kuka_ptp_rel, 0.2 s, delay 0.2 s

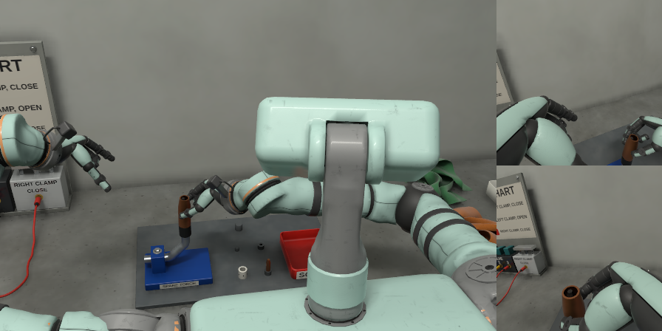R joints 81 27 -63 104 50 -71 142, 505 155 174, 6 79 -61, 100 -7 0, 9, tips 13 23 104, 14 52 105, 5 37 59. L joints 31 101 -2 112 -77 60 -154, 465 286 301, -1 -67 -74, -100 1 1, 61, tips 13 11 103, 13 -89 104, 5 -37 62. Torso joints 230. Base. Camera -357 172 805, 84 -14 -52, -16 -99 1

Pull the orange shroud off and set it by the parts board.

R: PTP_REL {A1 0.50, A2 0.14, A3 0.37, A4 0.29, A5 0.83, A6 -0.61, A7 0.12}
R: GRIP(0.0)
R: SET_middle({middle_x 0.0, middle_y 0.0, middle_z -1.5})
L: PTP_REL {A1 -0.24, A2 0.07, A3 0.22, A4 0.02, A5 0.09, A6 -0.06, A7 -0.03}
L: GRIP(60.6)
